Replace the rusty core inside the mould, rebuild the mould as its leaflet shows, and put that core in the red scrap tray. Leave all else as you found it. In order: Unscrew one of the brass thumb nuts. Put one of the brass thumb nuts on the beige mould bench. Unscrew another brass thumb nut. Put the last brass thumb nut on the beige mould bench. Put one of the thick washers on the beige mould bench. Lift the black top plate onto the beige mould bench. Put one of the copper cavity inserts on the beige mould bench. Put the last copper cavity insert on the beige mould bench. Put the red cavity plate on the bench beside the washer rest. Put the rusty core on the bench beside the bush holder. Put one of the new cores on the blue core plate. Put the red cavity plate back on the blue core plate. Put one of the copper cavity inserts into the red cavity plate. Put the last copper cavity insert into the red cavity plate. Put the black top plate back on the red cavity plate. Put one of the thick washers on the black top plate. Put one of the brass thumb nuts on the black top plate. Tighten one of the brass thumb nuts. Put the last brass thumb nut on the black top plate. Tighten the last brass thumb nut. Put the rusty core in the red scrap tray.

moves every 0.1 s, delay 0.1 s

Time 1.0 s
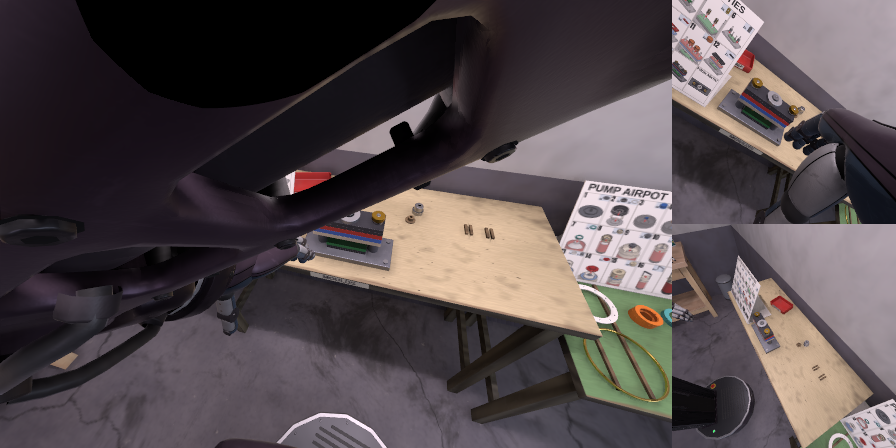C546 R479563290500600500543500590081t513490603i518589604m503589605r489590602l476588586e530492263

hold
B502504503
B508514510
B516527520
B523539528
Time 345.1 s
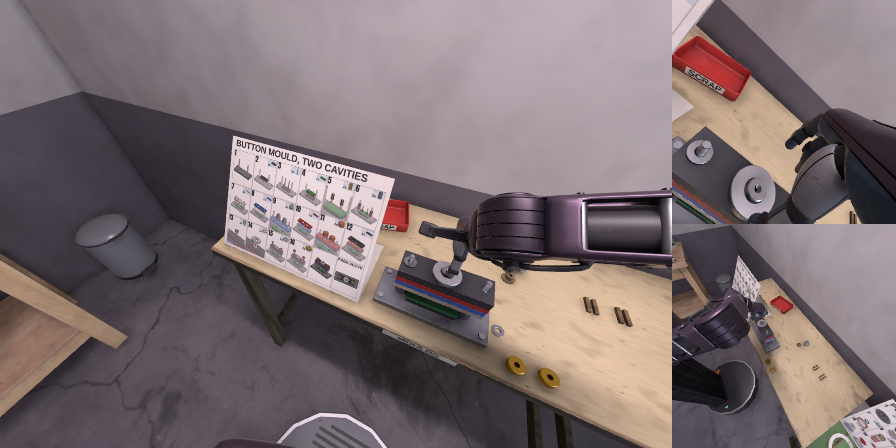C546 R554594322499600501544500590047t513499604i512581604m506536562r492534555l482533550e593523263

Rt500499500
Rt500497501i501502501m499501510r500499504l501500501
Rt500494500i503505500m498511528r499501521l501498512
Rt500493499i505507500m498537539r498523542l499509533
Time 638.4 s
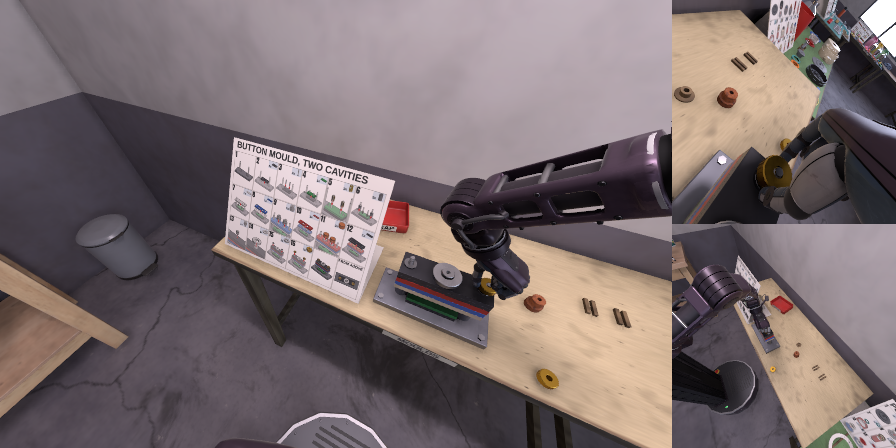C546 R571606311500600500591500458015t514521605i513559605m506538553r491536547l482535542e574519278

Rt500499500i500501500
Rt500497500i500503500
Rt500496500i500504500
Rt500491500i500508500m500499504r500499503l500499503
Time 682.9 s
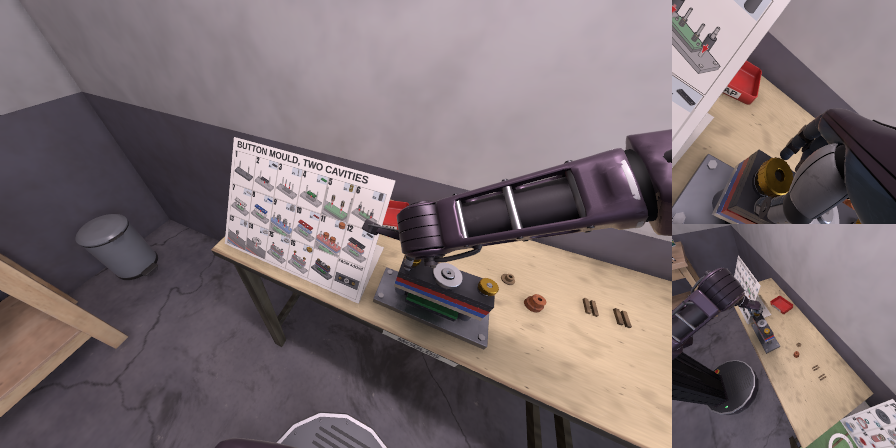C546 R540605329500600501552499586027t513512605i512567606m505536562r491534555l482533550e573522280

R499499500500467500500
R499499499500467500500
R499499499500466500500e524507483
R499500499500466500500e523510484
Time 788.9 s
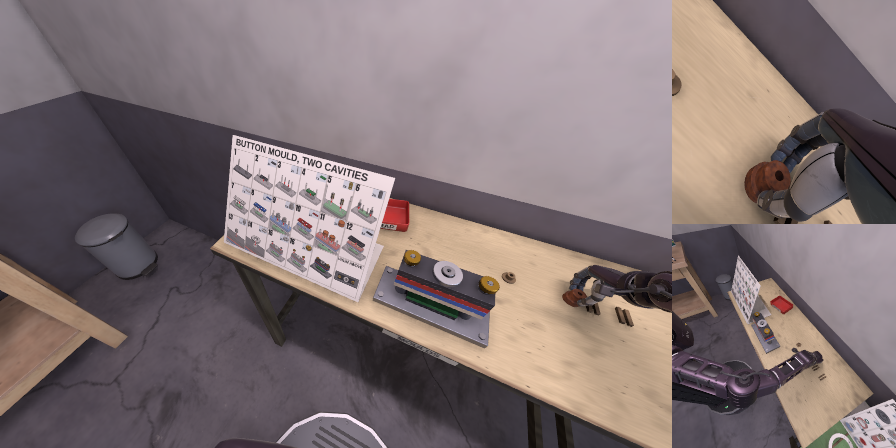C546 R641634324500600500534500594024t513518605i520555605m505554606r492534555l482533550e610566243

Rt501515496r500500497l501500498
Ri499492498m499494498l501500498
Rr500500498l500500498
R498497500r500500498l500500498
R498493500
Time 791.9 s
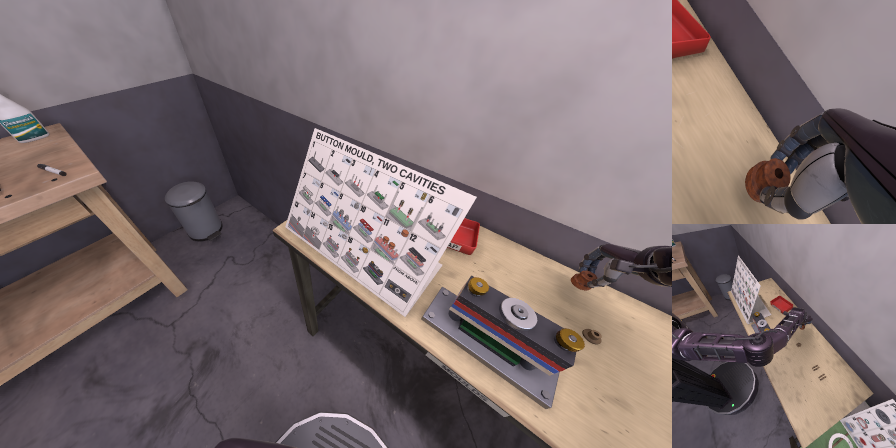C546 R636617325500600500534500594020t513522605i520555606m504554605r491536547l482535543e612557236

B500500549
B500500536
B500500519
hold
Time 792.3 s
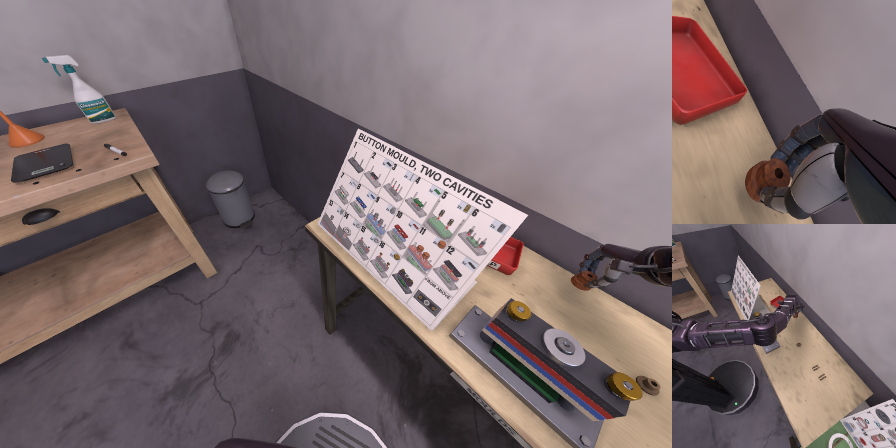C546 R636617325501600500534500594020t513522605i520555606m504554605r491536547l482535543e612557238

hold
hold
hold
hold
R496498502
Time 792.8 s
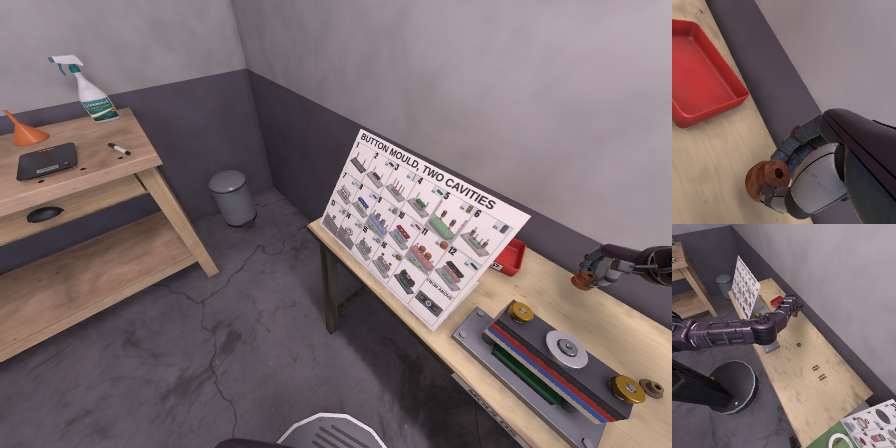C546 R636617325500600500534500594020t513522605i520555606m504554605r491536547l482535543e612557239

R494498505t501518495i499487496m501494498
R491498509500499500500e498497510
R489499513
R485499516
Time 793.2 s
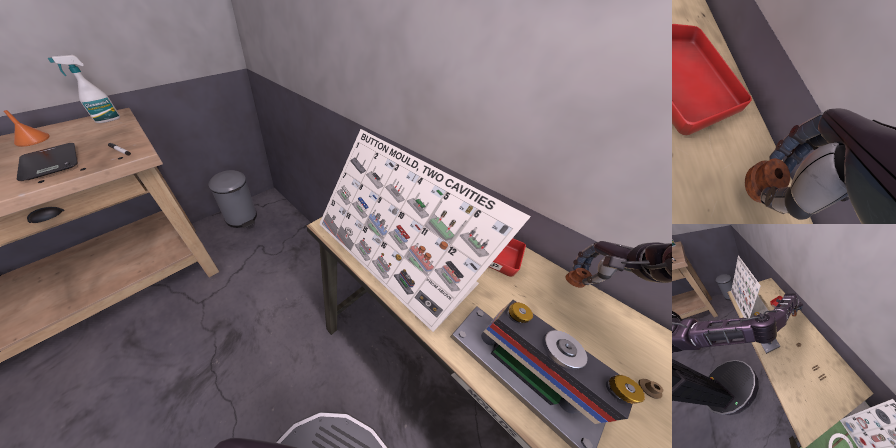C546 R634618327500600500534500594020t512522605i521555606m505554605r491536547l482535543e611557241

R482500520500499500500
R480499523500498499500
R479499525
R477500526500498500500
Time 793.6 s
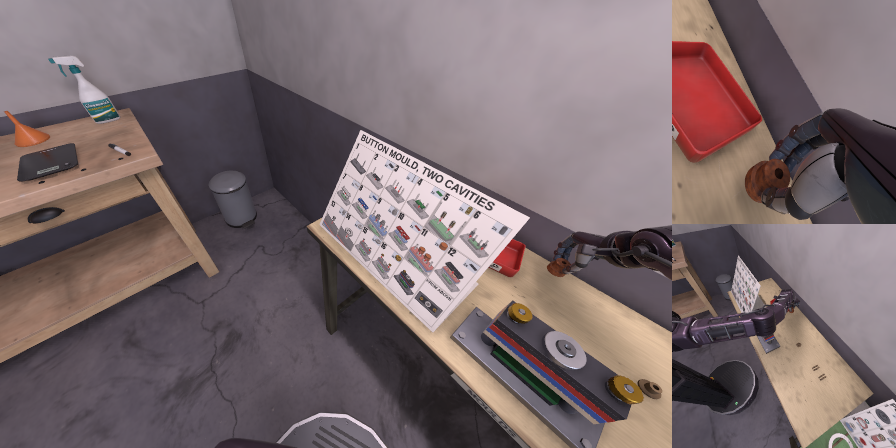C546 R628619335501600500532500595020t511522605i521554606m506554605r491536547l482535543e609557248

R477501526t504518495i497488496
R478501526501498500500
R479500525
R480502524500498499500
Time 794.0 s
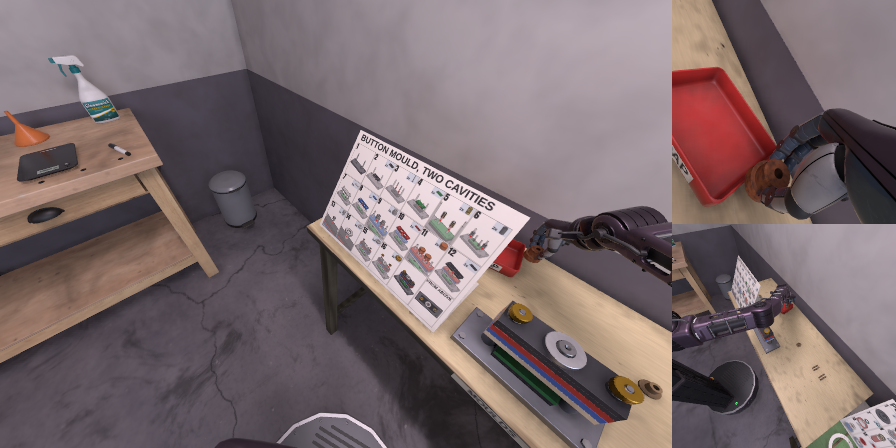C546 R620619345500600500530500595020t512521605i520555606m506554605r491536547l482535543e605558257

R481505523
R483510520500498500500
R486513517
R490516511
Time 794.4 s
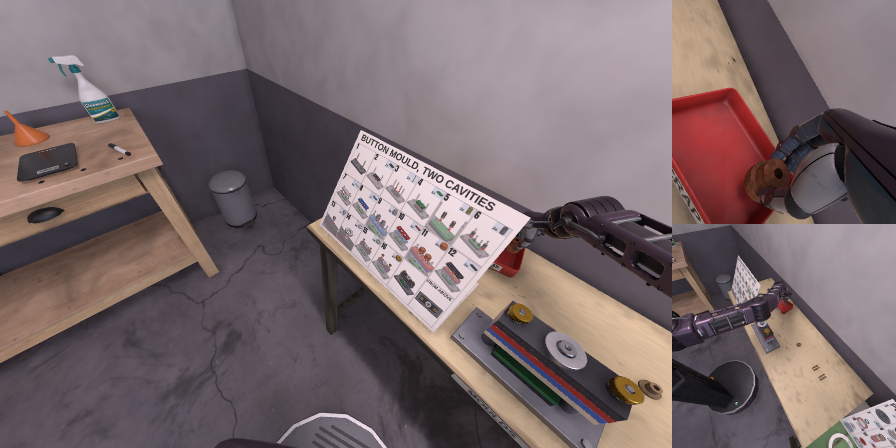C546 R613622354500600499528500596020t513521605i520555606m506554605r491536547l482535543e600561266

R494515506501499499500
R496513502
R498510501
R498505500500500500500
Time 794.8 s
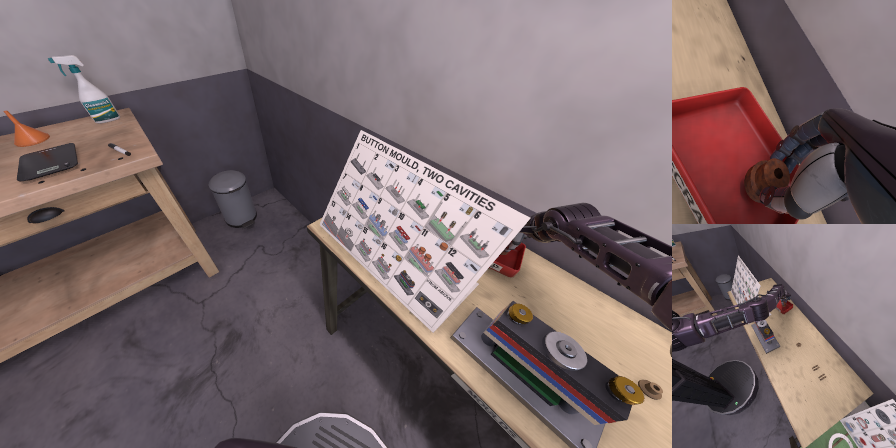C546 R611628357501600500527500596020t513521605i520555606m506554605r491536547l482535543e596565269

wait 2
R499498499
hold
R499500499
R498502499
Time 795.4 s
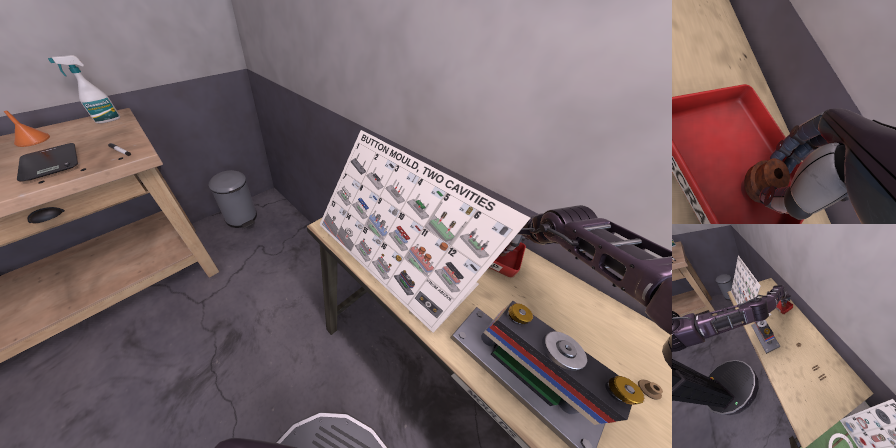C546 R611630357501600500527500596020t513521605i520555606m506554605r491536547l482535543e596566270

R498504499
R499505499
R499505499
R499504500t504518495
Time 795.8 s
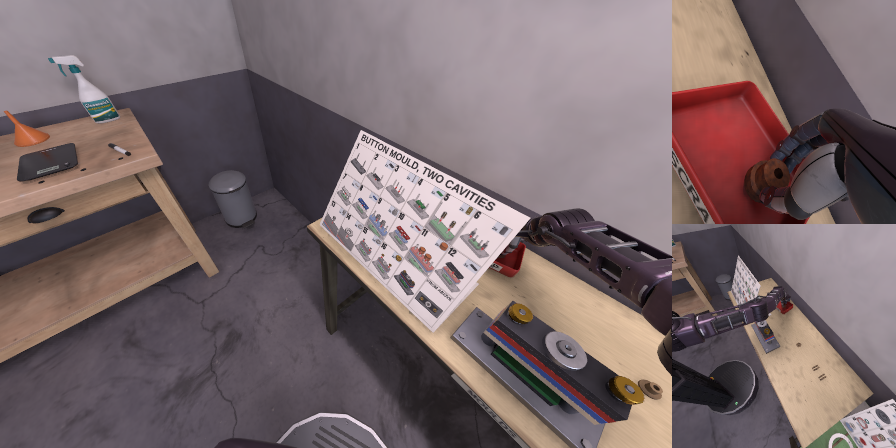C546 R611632357501600500527500596020t513521605i520555606m506554605r491536547l482535543e595567270

R498504500
R498503500
R499502499
R499501499
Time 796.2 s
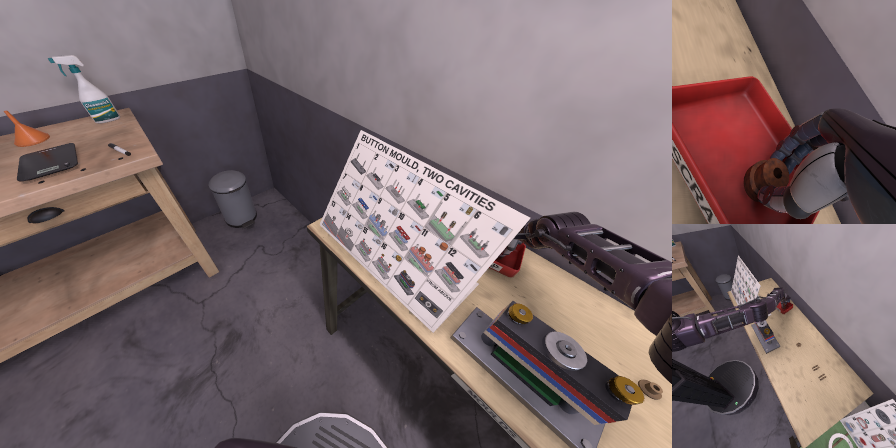C546 R611634357501600500527500596021t514521605i520555606m505553605r491536547l482535543e595568271

R498502499
R498502499t501519494i498487495m500495498
R498502499
R499498500
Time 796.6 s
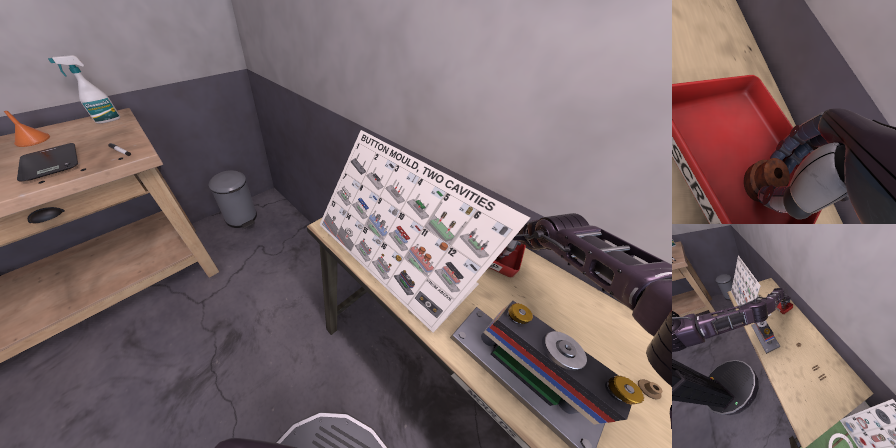C546 R611634357501600500527500596020t514521605i520555605m505553605r491536547l482535543e595569271

hold
hold
hold
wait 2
R498499499t501510498i498493498m500497499
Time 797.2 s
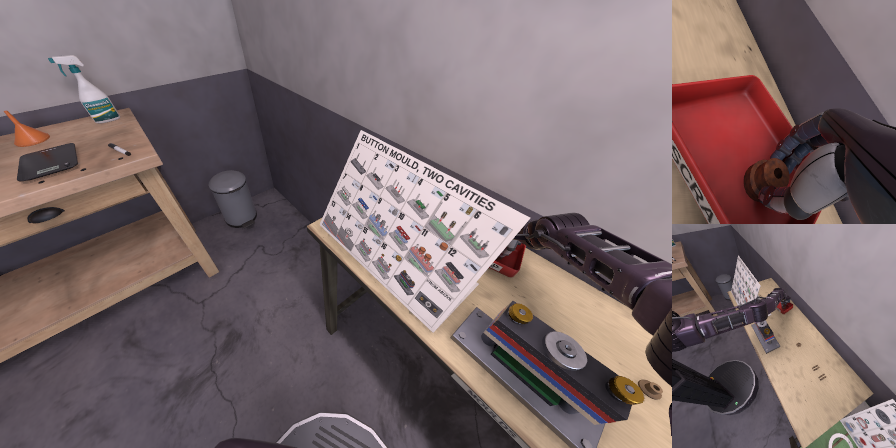C546 R611634357501600500527500596020t514521605i520555605m506553605r491536547l482535543e594569271

Rt500501500i500499500m500499500
Rt500498500i500502500m500502500
Rt500497500i500504500m500504500
Rt500492500i500509500m500510500r500500501l500500501
Rt500489500i500512500m500514500l500499503
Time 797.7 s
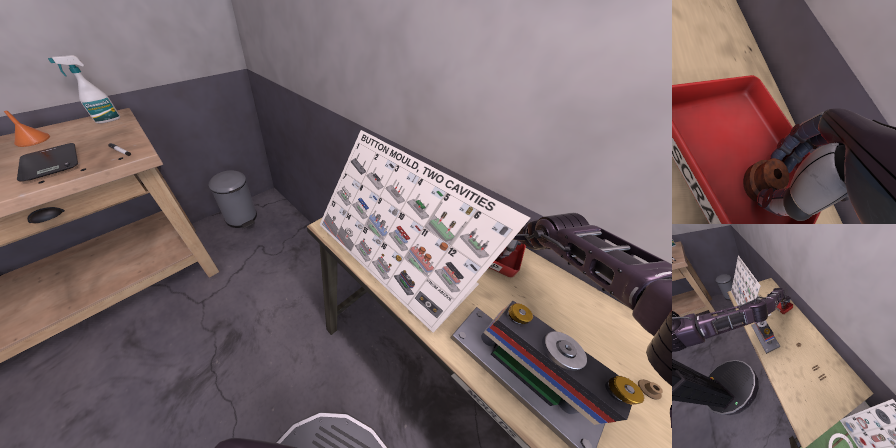C546 R611634357501600500527500596026t514518605i520557605m506556605r491536547l482535543e594569271

Rt499493500i500509500m500510500r500498505
Rr500499503l500499504
hold
Rr500499503l500500502
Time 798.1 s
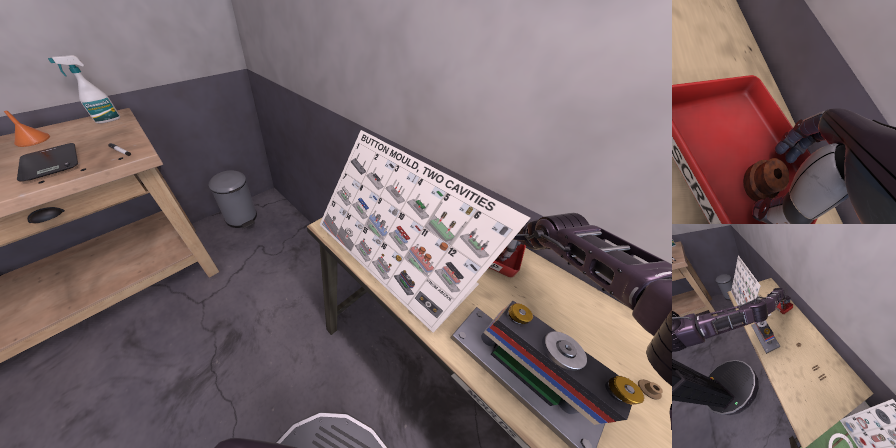C546 R611634357501600500527500596047t513509605i520569605m506568605r491534551l482534546e594569271

hold
Rl501500501
Rr500500502
Rl500500501
Rl500500501
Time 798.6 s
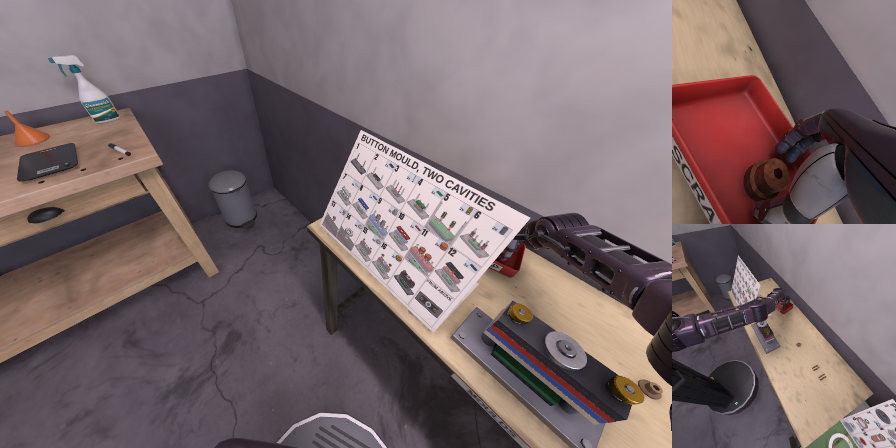C546 R611634357501600500527500596047t513509605i520569605m506569605r491533555l482533549e594569271

hold
R499496499
R499491499
R499486499
R499482500
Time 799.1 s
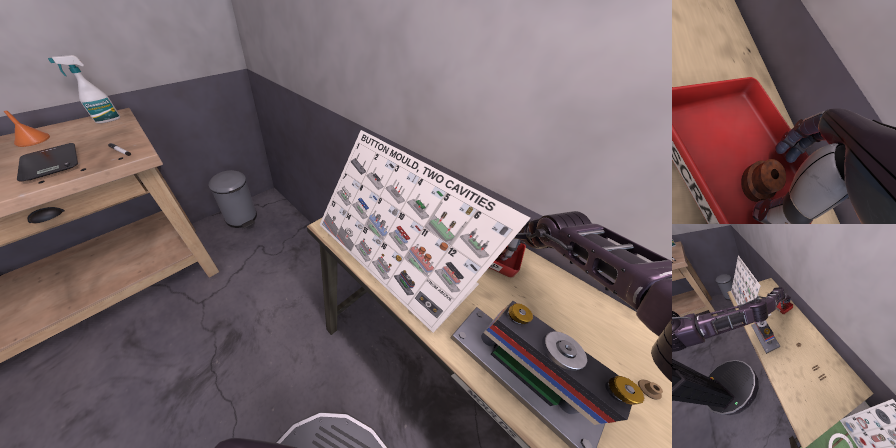C546 R611632357501600500527500596047t513509605i520569605m506569605r491533555l482533549e595568270

R500478498
R502474495
R504470489
R507469482500501500500t500497500i500504500m500504500
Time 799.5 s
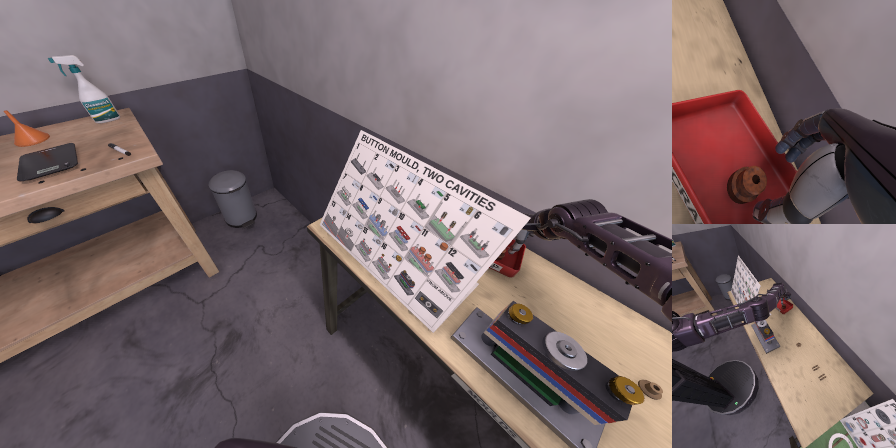C546 R612624356501600500527500596047t513509605i520569605m506569605r491533555l482533549e597563268

R511468474500502500500
R514469467500503500500t500495500i500505500m500505500
R516471463500504500500t500494500i500505500m500505500
R516475461499504500500t500494500i500505500m500506500
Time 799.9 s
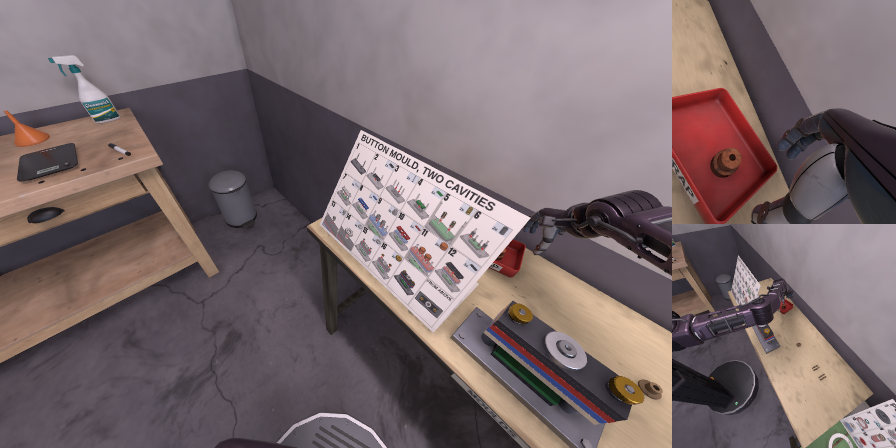C546 R617612346501600501530499595056t512505605i520574606m506573605r491533555l482533549e604556258

R516477460499504501500t500494500i500506500m500506500
R517478459499504501500t500494500i500506500m500506500
R517478458500504500500t500494500i500506500m500507500
R517478458500504500500t500495499i499505500m500506500
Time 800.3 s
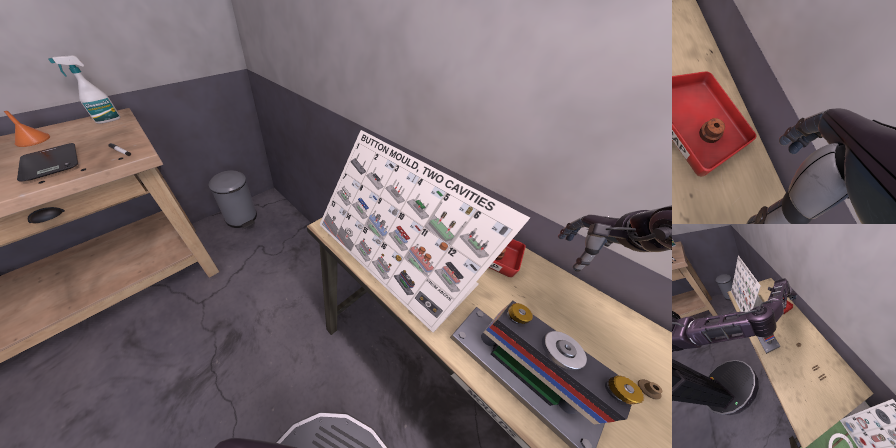C546 R624604330501600500535500594072t512497605i520582606m506581605r491533555l482533549e611551243

R515480460500504500500t500495499i499505499m500506500
R512483464499503500500t500495499i500504499m500505500
R510485468499503500500
R508487472
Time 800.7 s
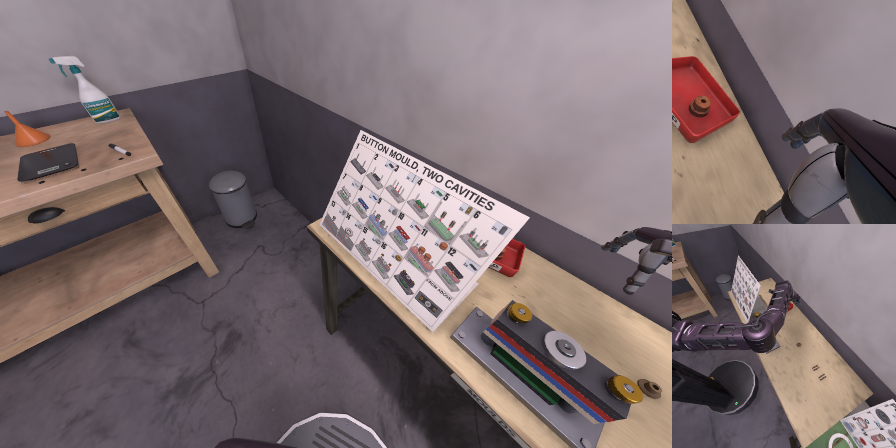C546 R629596316501600500540499592081t512491604i520587605m506589605r491533555l482533549e614549228

R507489476500502500500
R506492480500502500500
R504494485
R503496489
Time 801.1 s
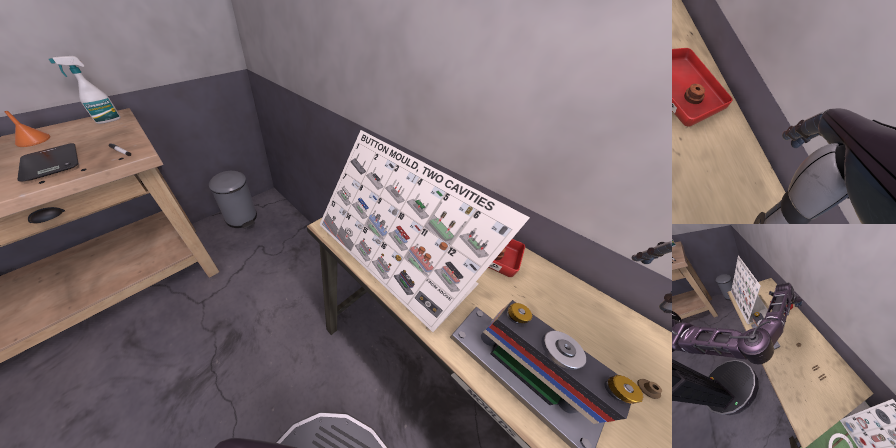C546 R632593307501600500542499591081t512490603i520589604m506589605r491533555l482533549e614549219

R501498494
hold
R499499500
hold
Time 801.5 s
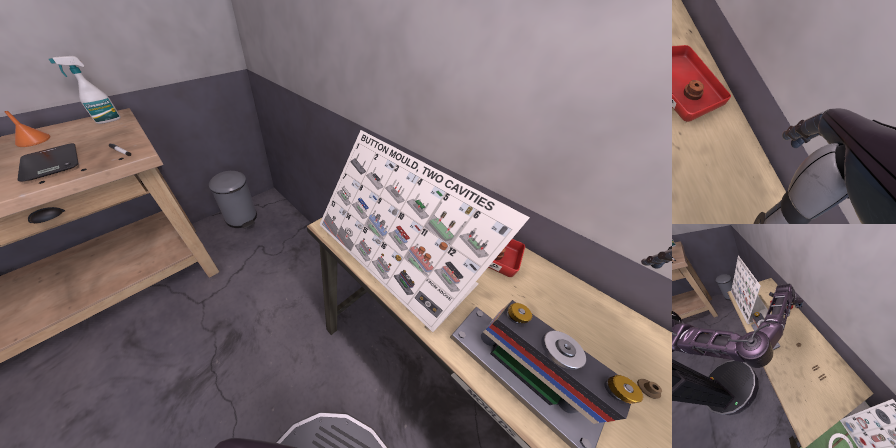C546 R633592305501600500542499591081t512490603i520589604m506589605r491533555l482533549e614550216

hold
hold
hold
hold
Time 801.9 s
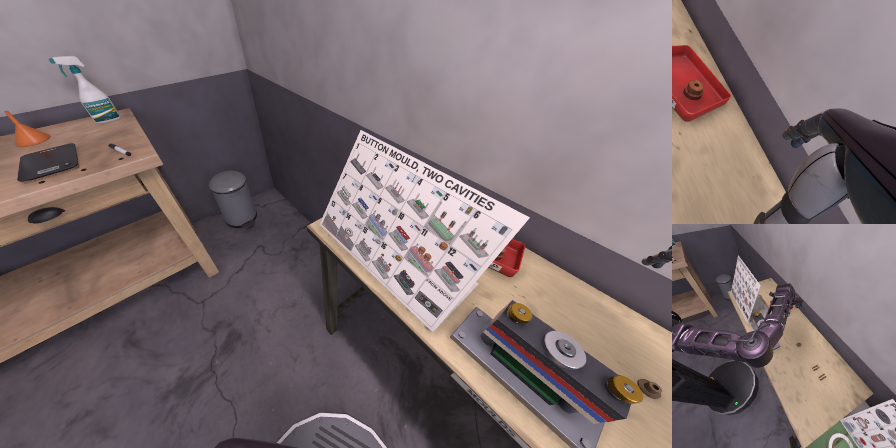C546 R633592305501600500542499591081t512490603i520589604m506589605r491533555l482533549e614550216

hold
hold
hold
hold
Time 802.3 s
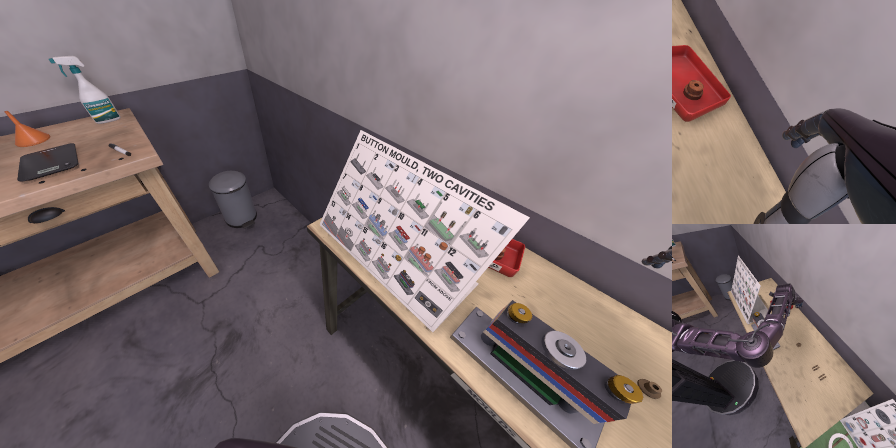C546 R633592305501600500542499591081t512490603i520589604m506589605r491533555l482533549e614550216

done
